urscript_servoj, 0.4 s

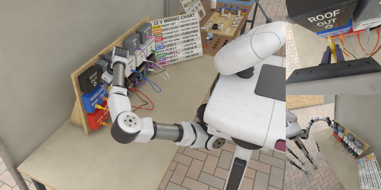R joints -48 110 71 103 89 90 121, 783 -63 315, 45 0 -90, 1 -100 0, 16. Torso joints 658. Base. Camera 116 751 1051, 39 -69 -61, -88 -46 -4
servoj([-0.8371, 1.9162, 1.2359, 1.8024, 1.5516, 1.5674, 2.1036])
rq_move(219)
set_torso([0.658])
set_base([0.000, 0.000, 0.0000])

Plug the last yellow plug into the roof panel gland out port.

servoj([-0.8218, 1.9120, 1.2486, 1.7691, 1.5597, 1.5591, 2.1323])
rq_move(255)
